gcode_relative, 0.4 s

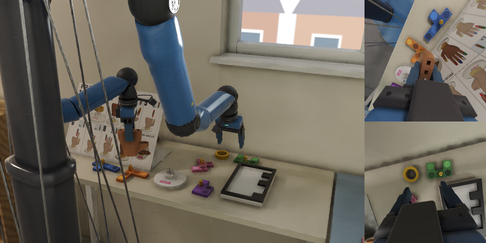R 609 -179 99, 33 4 -94, 13 -99 0, 78. L 351 112 147, 0 0 -100, 84 54 0, 31. Base. Camera -655 -769 741, 78 50 -37, 54 -84 0

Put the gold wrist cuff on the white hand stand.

T1 G91 G1 X27.7 Y46.8 Z-26.4 A0.8 B-5.3 C2.0 S78.0
T2 G91 G1 X0.0 Y0.0 Z0.0 A0.0 B0.0 C0.0 S0.2
